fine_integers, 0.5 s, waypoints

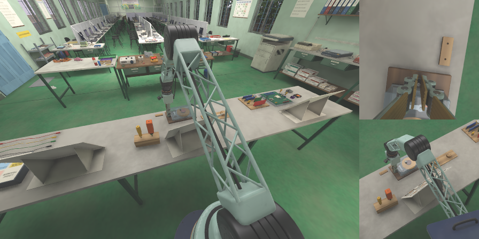R 955 26 50, 0 0 -100, 100 0 0, 8. Camera 59 186 810, 70 -22 -68, -29 -96 0
95494,2565,5039,-22202,-22225,-24,772

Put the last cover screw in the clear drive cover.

95496,2553,5039,-22210,-22228,-41,5079
